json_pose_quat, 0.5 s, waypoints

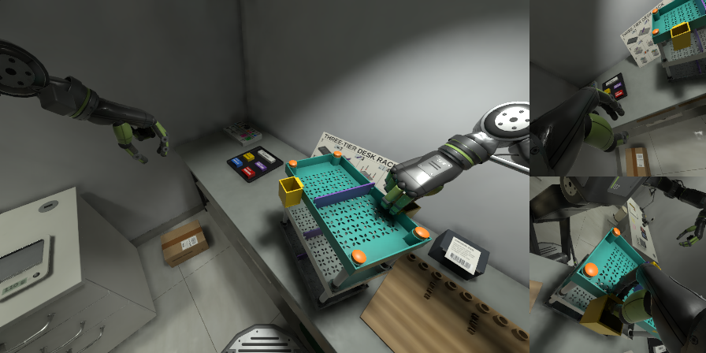R 362 -308 351, 10 7 -99, -31 95 4, 5, tips 15 35 124, 23 55 125, 6 55 125, -10 43 56, -22 42 51. L 452 270 437, 0 0 -100, -77 64 0, 26, tips 15 -26 124, 24 -67 125, 6 -67 125, -10 -41 66, -21 -39 59. Base. Head 0 43. Camera 105 0 688, 73 0 -68, 0 -100 0
{"right": {"position": [0.362, -0.308, 0.351], "rotation": [0.056, -0.153, 0.986, 0.028], "gripper": 0.005, "thumb": [0.015, 0.035, 0.124], "index": [0.023, 0.055, 0.125], "middle": [0.006, 0.055, 0.125], "ring": [-0.010, 0.043, 0.056], "little": [-0.022, 0.042, 0.051]}, "left": {"position": [0.452, 0.270, 0.437], "rotation": [0.001, 0.424, -0.906, 0.001], "gripper": 0.026, "thumb": [0.015, -0.026, 0.124], "index": [0.024, -0.067, 0.125], "middle": [0.006, -0.067, 0.125], "ring": [-0.010, -0.041, 0.066], "little": [-0.021, -0.039, 0.059]}, "base": [0.000, 0.000, 0.000], "head": [0.000, 0.749]}

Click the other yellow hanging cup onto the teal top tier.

{"right": {"position": [0.362, -0.308, 0.357], "rotation": [0.054, -0.154, 0.986, 0.027], "gripper": 0.000, "thumb": [0.018, 0.052, 0.118], "index": [0.021, 0.045, 0.122], "middle": [0.006, 0.049, 0.122], "little": [-0.021, 0.040, 0.052]}, "left": {"position": [0.453, 0.271, 0.437], "rotation": [0.003, 0.424, -0.906, 0.001], "gripper": 0.027, "thumb": [0.016, -0.026, 0.125], "index": [0.025, -0.068, 0.125], "ring": [-0.010, -0.041, 0.065], "little": [-0.020, -0.039, 0.059]}, "head": [0.002, 0.749]}
